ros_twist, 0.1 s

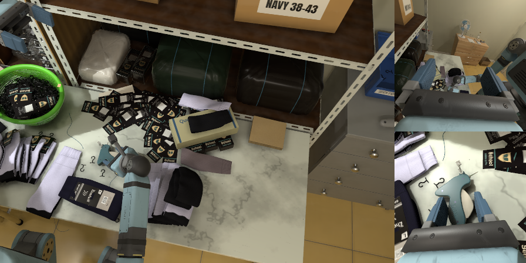R 519 -105 27, 32 69 -65, 91 -42 0, 56. L 609 31 537, -21 -98 -7, -97 20 12, 94. Camera 110 -441 1170, 45 5 -89, 20 -98 4

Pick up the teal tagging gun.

right_twist: {linear: {x: 0.000, y: 0.000, z: 0.000}, angular: {x: 0.00, y: 0.00, z: 0.00}}
right_gripper: {position: 0.052}
left_twist: {linear: {x: 0.000, y: 0.000, z: 0.000}, angular: {x: 0.00, y: 0.00, z: 0.00}}
left_gripper: {position: 0.094}
